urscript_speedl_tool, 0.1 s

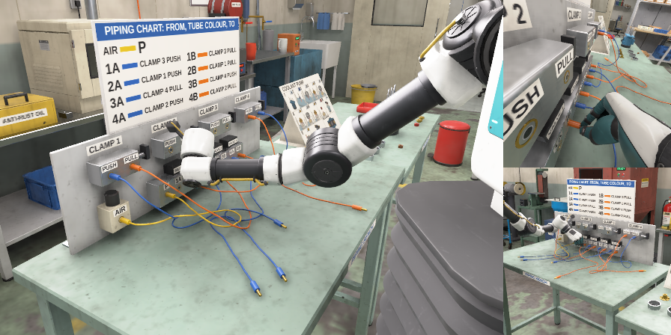R -149 467 1008, -39 88 27, 59 1 81, 0, tips 14 40 125, 17 52 126, 6 45 63, -10 43 56, -22 41 51. Base. Camera 528, 0 38 92, 100 -1 0

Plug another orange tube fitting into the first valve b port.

speedl(in_tool([-0.008, 0.001, -0.003, 0.00, 0.00, 0.00]), a=5)
rq_move(255)
set_thumb([0.000, 0.000, 0.000])
set_index([0.000, 0.000, 0.000])
set_middle([0.000, 0.000, 0.000])
set_ring([0.000, 0.000, 0.000])
set_little([0.000, 0.000, 0.000])
set_base([0.000, 0.000, 0.00])
